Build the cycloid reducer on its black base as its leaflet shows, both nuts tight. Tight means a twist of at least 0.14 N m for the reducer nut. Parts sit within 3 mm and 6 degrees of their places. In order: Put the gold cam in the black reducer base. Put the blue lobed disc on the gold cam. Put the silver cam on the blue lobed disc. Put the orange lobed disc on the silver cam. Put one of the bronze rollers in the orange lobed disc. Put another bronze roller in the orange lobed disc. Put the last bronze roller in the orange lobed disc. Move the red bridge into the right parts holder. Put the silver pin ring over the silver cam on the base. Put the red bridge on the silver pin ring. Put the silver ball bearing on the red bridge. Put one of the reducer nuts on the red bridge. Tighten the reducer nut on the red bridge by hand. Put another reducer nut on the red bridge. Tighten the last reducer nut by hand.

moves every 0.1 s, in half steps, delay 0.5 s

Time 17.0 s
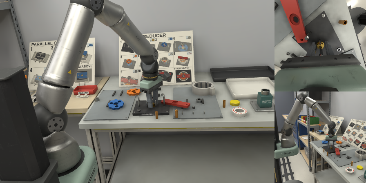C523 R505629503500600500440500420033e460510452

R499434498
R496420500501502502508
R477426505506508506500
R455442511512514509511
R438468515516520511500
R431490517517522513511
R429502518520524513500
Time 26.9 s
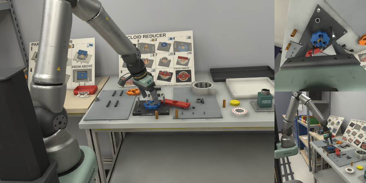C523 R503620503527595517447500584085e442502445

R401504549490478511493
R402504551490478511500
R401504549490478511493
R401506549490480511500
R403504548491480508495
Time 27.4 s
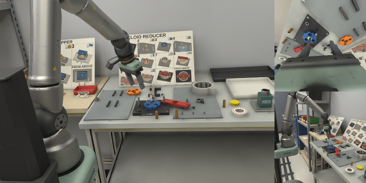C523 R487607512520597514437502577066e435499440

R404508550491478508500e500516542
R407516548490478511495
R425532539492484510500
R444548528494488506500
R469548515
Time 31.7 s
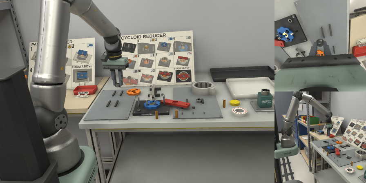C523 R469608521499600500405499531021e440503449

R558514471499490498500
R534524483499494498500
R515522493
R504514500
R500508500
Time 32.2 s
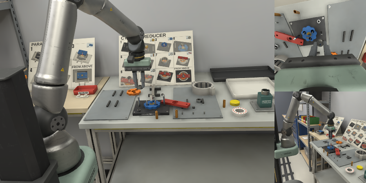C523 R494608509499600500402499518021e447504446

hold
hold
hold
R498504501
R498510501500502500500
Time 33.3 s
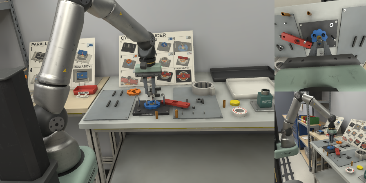C523 R503614505500600500401500514021e453506448

R500516500
R500534500
R500540500
R500536500
R500526500
R500518500
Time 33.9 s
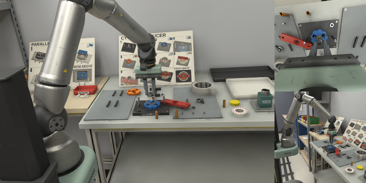C523 R503616504500600500401500514021e453506449

hold
hold
R500502500500500500512
hold
hold
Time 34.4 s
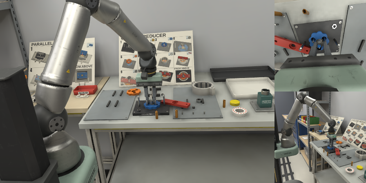C523 R503625504500600500401500514021e456509452

hold
hold
hold
R500484500
R500468500
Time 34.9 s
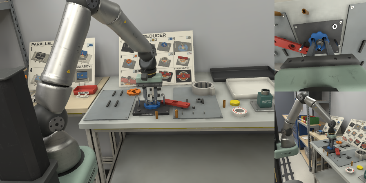C523 R503626504500600500401500514033e457509452

R499450498
R498438504501500502508
R487434529507496500500
R475446558513492499514
R462470583518492498500
R456492596521490499514
R453500599523488500500e506510517
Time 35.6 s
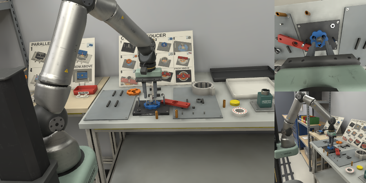C523 R503617504500600500401500514033e454507450

R453502599523488500508e510512520
R455508598523490500500
R454518597523490500508
R465538573518492498500
R477552550513494499500
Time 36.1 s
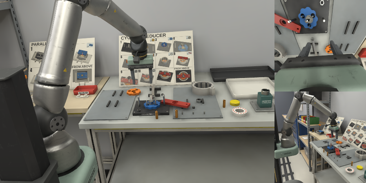C523 R495608522500599513400499507068e450505449

R488548526
R496536509
R498520501
R500508500502500499503
hold
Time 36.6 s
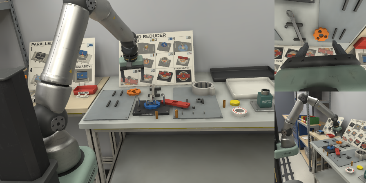C523 R483612547499595532400499497084e453510457

hold
hold
hold
hold
hold
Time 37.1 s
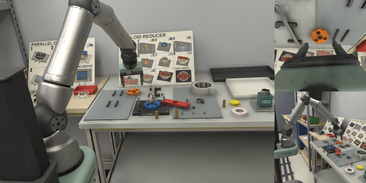C523 R482621551499593536400500496084e455513461

hold
R501516497
R501534494
R501540497
R500534500
R500524500
R500514500
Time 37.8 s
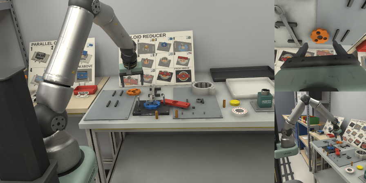C523 R482621551499593536400500496087e455513461

R499506498
hold
R500500500
hold
R500500500500500500460
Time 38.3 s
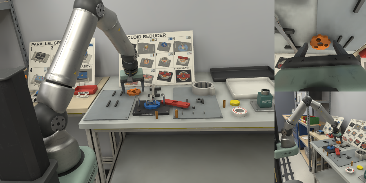C523 R482629550498593536400500496087e458516464

R500500500500500500460
R500500500500500500460
R500500500500500500490
R500500500500500500490
R500500500500500500490
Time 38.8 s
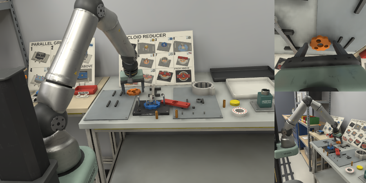C523 R482630550499593536400500496085e458516465

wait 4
R500486500
R500470500
R500452500
R501438497500504500500
R510422482500516500500
R519418462500532500500
R527442441500552500500
R534474425498566501500
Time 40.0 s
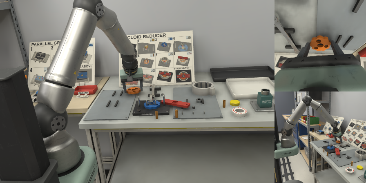C523 R482627550499593536400500496073e457515463

R539492419498570501500
R540498416500572500500
R537500416500572500500
R535500417499572498500
R535502417497572499500
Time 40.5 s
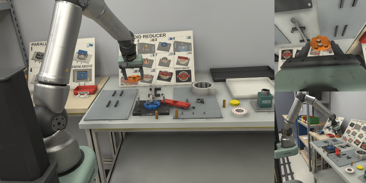C523 R486609542508593535402500520073e446506453

R535504420498570501500
R529512433500556500500
R518520453499538498500
R509522476499520498500
R503518493
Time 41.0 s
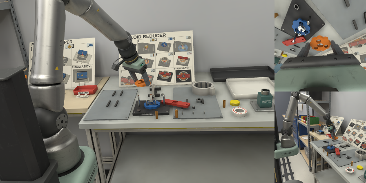C523 R496607519528593523437500578073e436501445

hold
R500502500498500501500
R500500500
hold
R500502500
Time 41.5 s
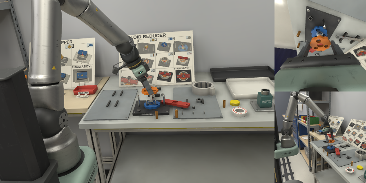C523 R502611503535593508478500598073e434501446

R500512500
R500524500
R500532500
R500534500
R500528500
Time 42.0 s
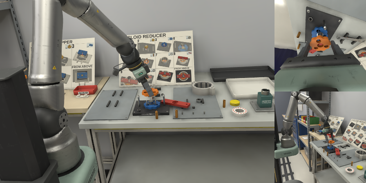C523 R502612503535594507478501598073e434501447

R500520500
R500514500
R498510501
hold
hold
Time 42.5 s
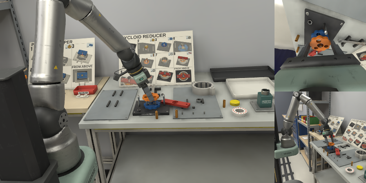C523 R502619503535594507478501598073e435503451

hold
R500504500
R500508500
R500510500499500498500
R500508500
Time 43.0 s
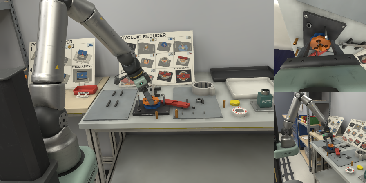C523 R502623503535594507478501598073e436504454

R500504500
hold
hold
R500502500500500500512
hold
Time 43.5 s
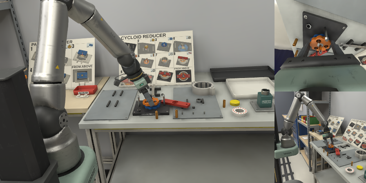C523 R502624503535593507478501598073e436504455

hold
hold
hold
hold
R500484500
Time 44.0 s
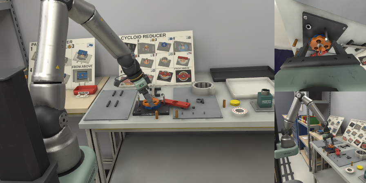C523 R502625503535593507478501598085e436505456

R500468500
R500450500
R501436497500498500488
R505436485500486500500
R508448471499476503492
R512472462499470503500
R512492459498466501492
R511500460498464501500
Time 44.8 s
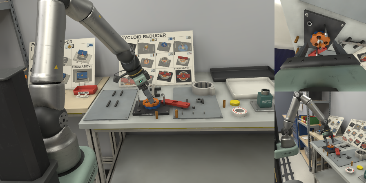C523 R502618503535593507478501598085e435503451

R511504460499464503493
R511506458499464503500
R511512458499464503488
R511520458499464503500
R509526461500466500491
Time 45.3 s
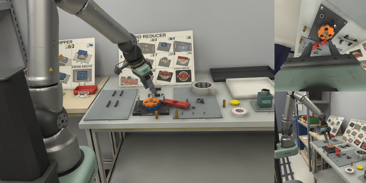C523 R504607495532594514456501590057e434498436

R506530472500478500500
R503528486498488501500
R502518496
hold
hold
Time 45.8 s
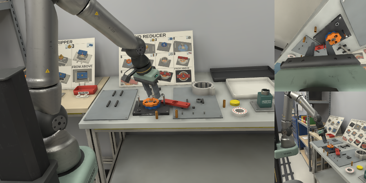C523 R507609485524594523431500572038e436498431

hold
R498518501
R498536501
R500542500
R500536500
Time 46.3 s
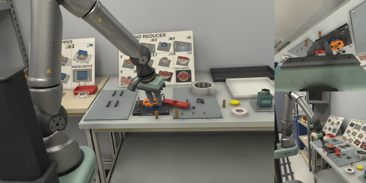C523 R508616480520595526421500561029e439498432

R500524500
R500516500
hold
hold
hold
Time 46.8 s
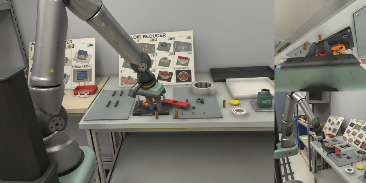C523 R508622480520595525421500561029e443500435

hold
hold
R500500500500500500471
hold
hold
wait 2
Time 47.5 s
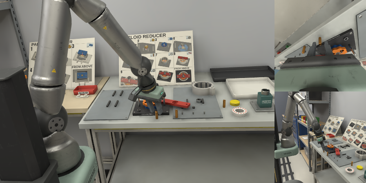C523 R508626480520595526421500561029e446501437

hold
R500484500
R500466500
R498446501
R499432503500498500500
R500420514500492500500
R497422530500486500500
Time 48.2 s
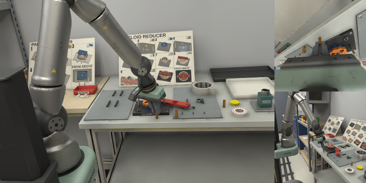C523 R508626480520595526421500561010e446501437

R495446548500476500500
R492472559500470500500
R493490565500468500500
R491496565500468500500
R491500565501468502500
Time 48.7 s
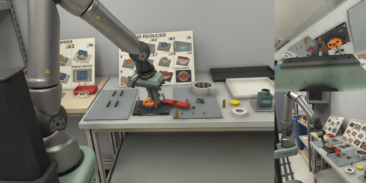C523 R508610482519595526419500559010e436498430

R493504561501468502500
R495520553500472500500
R494536539500480500500
R497540521502490499500
R500538504502496499500
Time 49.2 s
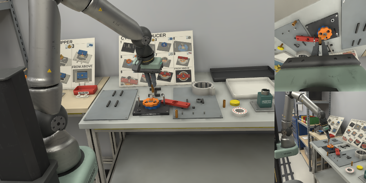C523 R506602497511595530406500535010e438498433

R500528500
R500516500
R500506500
hold
hold
